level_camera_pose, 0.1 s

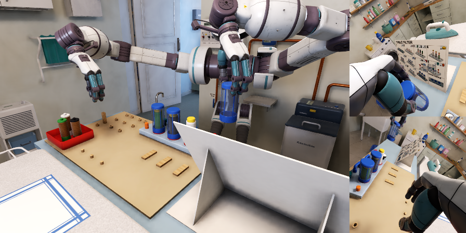R -330 248 844, 0 100 0, 63 0 -77, 55, tips 21 21 153, 30 96 155, 6 95 155. L 173 181 671, -1 100 0, -30 0 95, 47, tips 21 -22 153, 30 -90 155, 6 -90 155. Base. Camera 479, -1 38 92, 100 2 0
R417562461500600500563500423055t500500500i500500500m500500500 L543545418499600500470500595047t500500500i500500500m500500500 B500500500

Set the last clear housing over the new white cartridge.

R418562461500600500563500423055t500499500 L539545421500600500458500591032t502475495i499516497m501509498
